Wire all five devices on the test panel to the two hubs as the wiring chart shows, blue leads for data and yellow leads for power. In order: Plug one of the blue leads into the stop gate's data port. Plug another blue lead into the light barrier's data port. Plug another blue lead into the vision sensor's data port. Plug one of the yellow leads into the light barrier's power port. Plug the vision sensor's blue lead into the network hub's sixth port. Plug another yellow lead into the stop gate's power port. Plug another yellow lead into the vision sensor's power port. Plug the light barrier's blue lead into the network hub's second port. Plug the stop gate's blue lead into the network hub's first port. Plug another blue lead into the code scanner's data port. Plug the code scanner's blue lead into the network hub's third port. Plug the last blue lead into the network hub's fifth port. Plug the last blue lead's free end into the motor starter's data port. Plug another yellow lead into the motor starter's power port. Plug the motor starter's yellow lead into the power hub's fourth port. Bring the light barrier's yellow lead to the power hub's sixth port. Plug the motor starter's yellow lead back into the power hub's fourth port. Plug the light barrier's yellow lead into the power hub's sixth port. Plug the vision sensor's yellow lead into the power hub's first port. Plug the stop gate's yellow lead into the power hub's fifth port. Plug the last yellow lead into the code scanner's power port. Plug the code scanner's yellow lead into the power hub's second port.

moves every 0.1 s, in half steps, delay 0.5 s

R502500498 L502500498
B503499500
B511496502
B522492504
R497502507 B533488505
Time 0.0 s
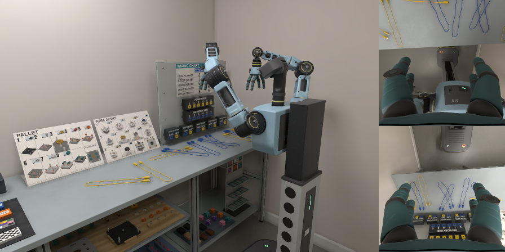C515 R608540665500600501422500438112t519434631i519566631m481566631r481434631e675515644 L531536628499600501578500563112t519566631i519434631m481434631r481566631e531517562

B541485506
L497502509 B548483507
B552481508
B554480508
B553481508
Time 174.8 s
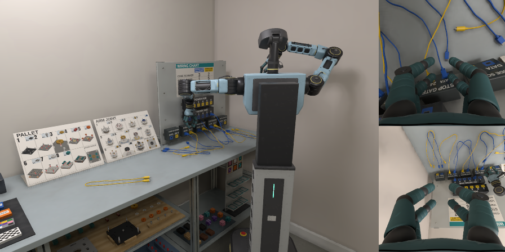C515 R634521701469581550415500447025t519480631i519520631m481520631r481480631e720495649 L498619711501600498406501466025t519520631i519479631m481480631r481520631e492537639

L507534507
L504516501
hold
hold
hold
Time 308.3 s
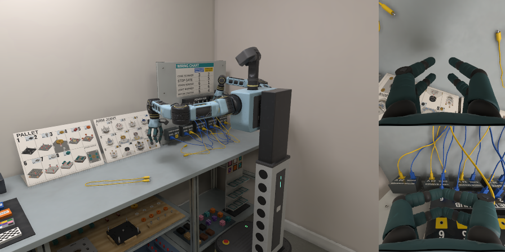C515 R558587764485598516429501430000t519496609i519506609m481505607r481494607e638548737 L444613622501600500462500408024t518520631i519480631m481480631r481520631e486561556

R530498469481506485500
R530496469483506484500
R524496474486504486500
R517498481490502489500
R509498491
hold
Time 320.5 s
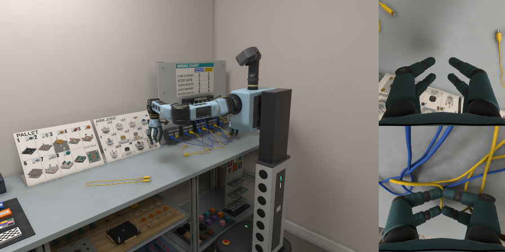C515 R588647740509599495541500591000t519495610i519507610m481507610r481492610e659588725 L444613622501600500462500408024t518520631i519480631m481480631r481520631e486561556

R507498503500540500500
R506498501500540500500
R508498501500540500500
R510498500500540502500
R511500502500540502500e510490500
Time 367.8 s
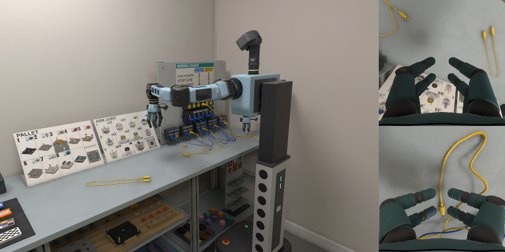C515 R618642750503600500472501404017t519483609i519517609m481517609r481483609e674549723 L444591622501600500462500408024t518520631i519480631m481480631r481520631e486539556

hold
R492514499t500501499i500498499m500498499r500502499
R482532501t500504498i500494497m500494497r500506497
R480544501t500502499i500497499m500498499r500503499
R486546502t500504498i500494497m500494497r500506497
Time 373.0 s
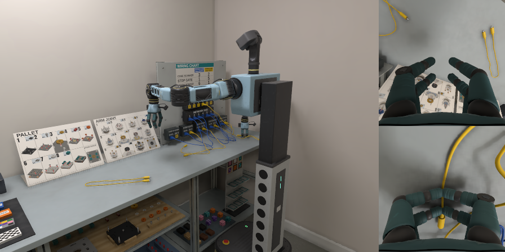C515 R615654752503600500477501403000t519495610i519507610m481506610r481494610e668555725 L444591622501600500462500408024t518520631i519480631m481480631r481520631e486538556

Rt500506495i500491493m500492494r500508494
Rt500507494i500490492m500491493r500509493
Ri500489492m500490493
Rt500507495i500490493m500491494r500508494
Rt500506496i500491494m500492495r500507495
Rt500505496i500493495m500494495
Rt500506496i500492494m500493495
Ri500491494
Rt500505496i500492495
Ri500492494
Ri500492495
Rr500506496
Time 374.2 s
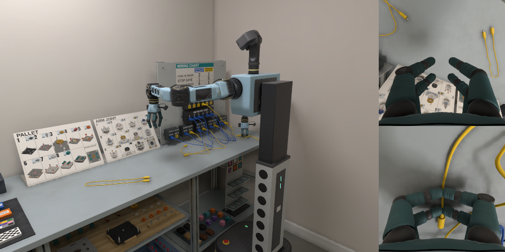C515 R615654752503600500477501403000t519495610i519507610m481506610r481494610e668555725 L444591622501600500462500408024t518520631i519480631m481480631r481520631e486538556

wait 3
Rt500506496i500492494r500507495
Rt500506495i500491493m500492494r500508494
Rt500507495i500490493m500491494
Rt500506496i500491494m500492495
Rt500505496i500492495m500494496r500506496
hold
Ri500492494m500493495r500507495
Rt500506495m500492494
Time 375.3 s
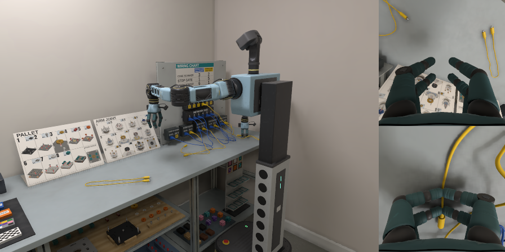C515 R615654752503600500477501403000t519495610i519507610m481506610r481494610e668555725 L444591622501600500462500408024t518520631i519480631m481480631r481520631e486538556

Rt500505496i500492495m500493496
Rr500506496
hold
Rt500506496i500491494m500493495r500507495
Rt500507495i500490493m500491494r500509494
Rt500507494i500490492m500491493r500509493
Rt500506495i500491493m500492494r500508494
Ri500492494m500493495r500507495
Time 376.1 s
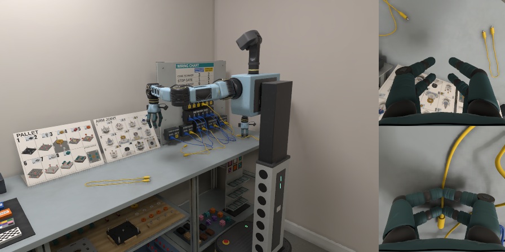C515 R615654752503600500477501403000t519495610i519507610m481506610r481494610e668555725 L444591622501600500462500408024t518520631i519480631m481480631r481520631e486538556

Rt500505496
Rt500506495i500491493m500492494r500508494
Rt500505496i500492495m500494495r500506495
hold
hold
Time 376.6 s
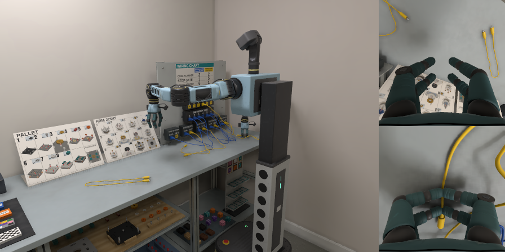C515 R615654752503600500477501403000t519495610i519507610m481506610r481494610e668555725 L444591622501600500462500408024t518520631i519480631m481480631r481520631e486538556

hold
R500478500r500506496
R498452502500502500500
R495420505500506500500
R487396508500510502500m500493495r500507495
R474372514500518502500t500506495i500491493m500492494r500508494
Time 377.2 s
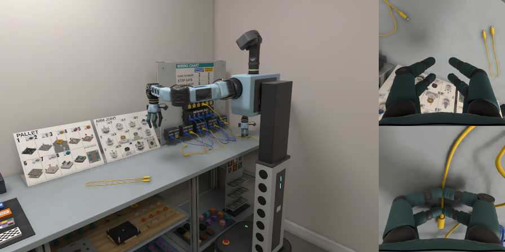C515 R615654752503600500477501403000t519495610i519507610m481506610r481494609e668555725 L444591622501600500462500408024t518520631i519480631m481480631r481520631e486538556

R458356519500526502500t500507494i500490492m500491493r500509493
R444348515500532502500t500508494i500489492m500490493r500510493
R432346505500534502500i500488491m500489492r500511492
R424346494500532502500t500509493i500487490m500488491r500512491
R419346487500530502500
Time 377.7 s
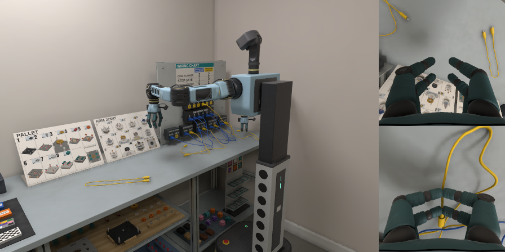C515 R613640753503600500474501404000t519495610i519507610m481506610r481494610e671550725 L444591622501600500462500408024t518520631i519480631m481480631r481520631e486538556

R408352482500530502500
R400362479500532502500e415502540
R389388487500536502500e393500543
R386420498500538502500
R392458509500534502500
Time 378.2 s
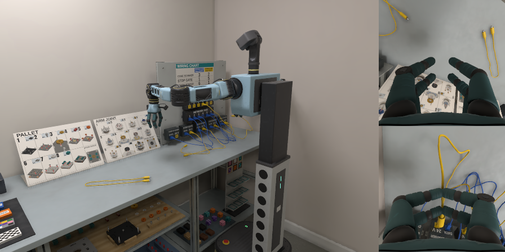C515 R600609755501600501453501412000t519496610i519507610m481506610r481494609e670545726 L444591622501600500462500408024t518520631i519480631m481480631r481520631e486538556

R405486517502526502500
R427508522502516502500
R449518522
R472516517
hold
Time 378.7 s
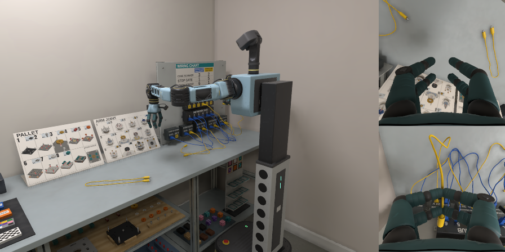C515 R578585753500600501433501426000t519496610i519507610m481506610r481494610e653546734 L444591622500600500462500408024t518520631i519480631m481480631r481520631e486538556

hold
R502500500t500507495i500490493m500491494r500508494
Rt500505496i500493495m500494495r500506495
hold
Rr500506495
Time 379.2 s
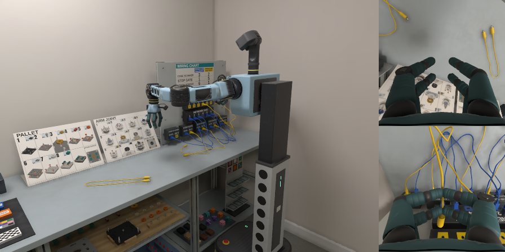C515 R565587757500600502426501433000t519496610i519507610m481506610r481494610e637547737 L444591622501600500462500408024t518520631i519480631m481480631r481520631e486538556

hold
hold
hold
R497498507502494502500
R490498516503486504500
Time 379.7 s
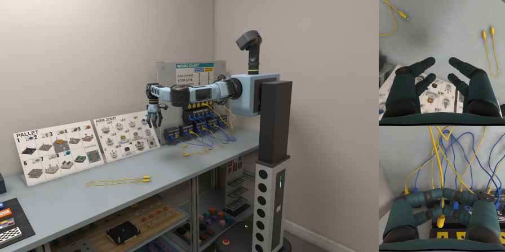C515 R565587757499600502426501433000t519496610i519507610m481506610r481494610e637547737 L444591622501600500462500408024t518520631i519480631m481480631r481520631e486538556

R482498527503482504500
R477498532501482504500
R476500528
R481500521502492502500t500506496i500491494m500492495r500507495
R490500512t500506495i500490493m500491494r500508494
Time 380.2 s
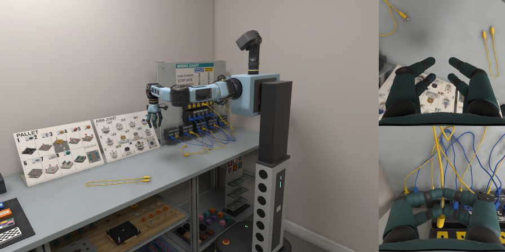C515 R564587757499600503427501431000t519496610i519507610m481506610r481494610e637547737 L444591622501600500462500408024t518520631i519480631m481480631r481520631e486538556

Rt500505496i500493495m500494495r500506495
hold
hold
Rr500506496
hold
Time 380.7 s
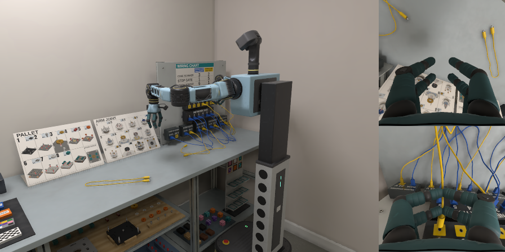C515 R559587764497600503435501424000t519496610i519507610m481506610r481494610e631547737 L444591622501600500462500408024t518520631i519480631m481480631r481520631e486538556

R502498502t500506496i500491494m500492495r500507495
R499498504
R495496509
R493496509
R492496511
R491498509t500506495i500490493m500492494r500508494
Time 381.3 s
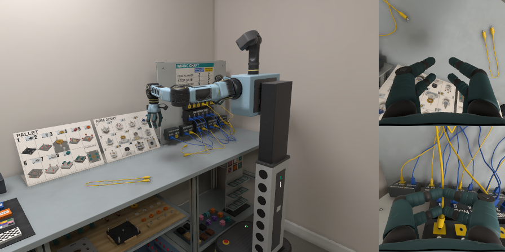C515 R559587764497600504435501424000t519496610i519507610m481506610r481494610e631547737 L444591622501600500462500408024t518520631i519480631m481480631r481520631e486538556

R490500512t500507494i500489492m500490493r500510493
R488502514t500508493i500488490m500489491r500511491
R488502516t500509493i500486489m500487490r500512490
R487502518t500510491i500485487m500486488r500513488
R486500516r500514488
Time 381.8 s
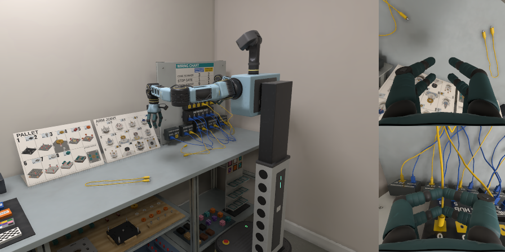C515 R558586765497600504435501424000t519496610i519507610m481506610r481494610e629546737 L444591622501600500462500408024t518520631i519480631m481480631r481520631e486538556

R500500502
Rm500486487
hold
hold
hold
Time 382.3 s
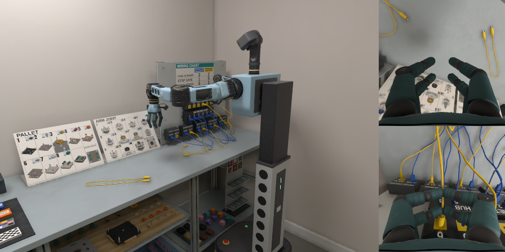C515 R557586767497600504435501424000t519496610i519507610m481506610r481494610e626546736 L444591621500600500462500408024t518520631i519480631m481480631r481520631e486539557

hold
R500500500500500500500m500486488
hold
hold
hold
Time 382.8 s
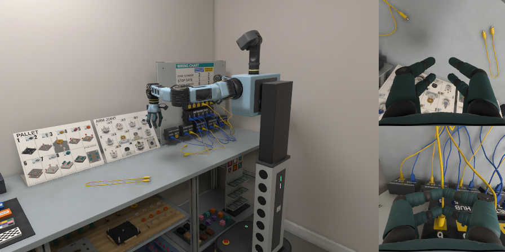C515 R557587766497600504435501424000t519496610i519507610m481506609r481495610e627546737 L444591622501600500462500408024t518520631i519480631m481480631r481520631e486539557

Ri500485487
R500498502t500506493i500489490m500490490r500510490
R498496502498502500500t500497497i500499496m500500496r500500496
Rt500489499i500508499m500509499r500491499
Rt500488500i500511500m500511500r500489500
Rm500510500r500489501
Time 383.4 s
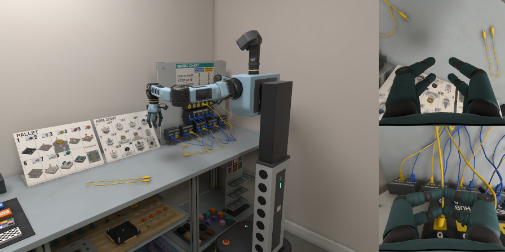C515 R557587766497600504435501424000t519496610i519506610m481506609r481495610e627546737 L444591622501600500462500408024t518520631i519480631m481480631r481520631e486538556

Ri500505501m500505501r500494501
Rt500499500r500498500
R506498497
Rm500499500
R504498497
R507482493
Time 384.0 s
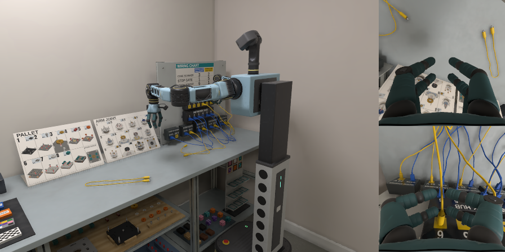C515 R556586767497600503434500425015t519484609i519515609m481516609r481485609e627546737 L443591622501600500462500408024t518520631i519480631m481480631r481520631e486538556

R512464486500498500500
R520438471500492500500
R525422455500486500500
R525422429498470498500e525466504
R523438401497452496500e531454505
